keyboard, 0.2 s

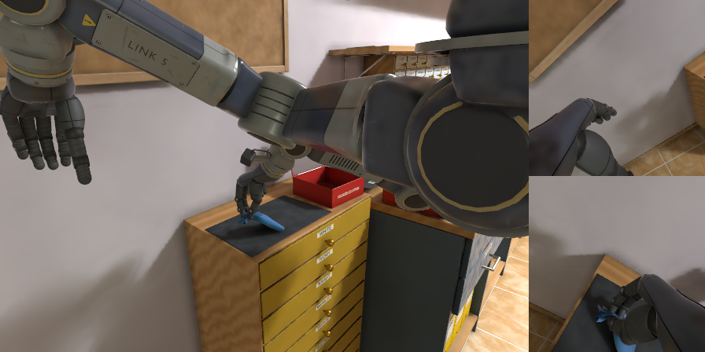R -52 339 697, -12 99 -5, -66 -4 75, 0, tips 16 42 123, 23 57 124, 6 56 124, -10 43 56, -22 42 51. L -273 120 416, 0 100 0, 70 0 -72, 96, tips 15 12 123, 21 -106 124, 4 -106 125, -13 -107 122, -28 -104 102. Camera 404, -1 33 94, 100 4 0

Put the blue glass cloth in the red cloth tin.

R> d10 r39 w8 k3 q1 j6 middle 0 -1 0
